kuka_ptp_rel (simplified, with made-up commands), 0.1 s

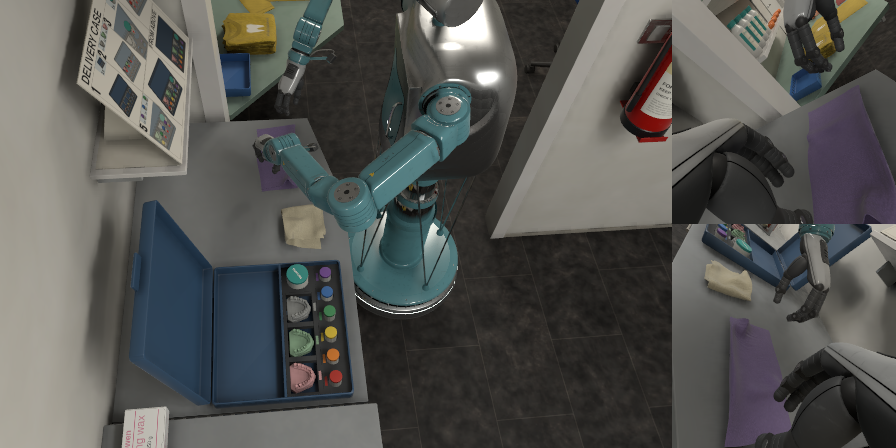R joints 70 54 -89 121 54 -44 21, 408 -117 97, 3 4 -100, 58 82 5, 36, tips 15 21 124, 21 72 125, 4 72 126. L joints 83 44 -100 105 71 -35 9, 470 100 98, 3 -5 -100, -53 85 -5, 36, tips 15 -21 124, 21 -72 125, 4 -73 125. Torso joints 379. Base. Camera 394 1170 1454, -6 -54 -84, -100 6 4

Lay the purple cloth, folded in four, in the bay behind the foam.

R: PTP_REL {A1 0.22, A2 0.02, A3 -0.17, A4 -0.18, A5 0.72, A6 0.31, A7 -0.96}
L: PTP_REL {A1 0.04, A2 -0.08, A3 -0.12, A4 -0.33, A5 0.96, A6 0.24, A7 -1.33}
L: GRIP(36.3)
